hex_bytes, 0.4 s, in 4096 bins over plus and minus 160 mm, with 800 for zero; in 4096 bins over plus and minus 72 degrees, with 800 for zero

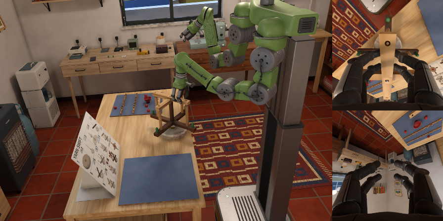R 93 560 1998, -56 70 45, -62 0 -78, 30, tips 18 -23 146, 18 23 146, -18 23 147, -18 -23 147. L 25 779 1484, -8 99 7, -61 1 -79, 23, tips 19 19 146, 18 -20 146, -18 -20 146, -18 19 146. Base. Camera 1032, -4 50 87, 100 7 0

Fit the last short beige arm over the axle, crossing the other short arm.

800800800800800800C3E80080080080080080080080080080080080080982680B800800800EF0800800800800800800800800800800800800800800800
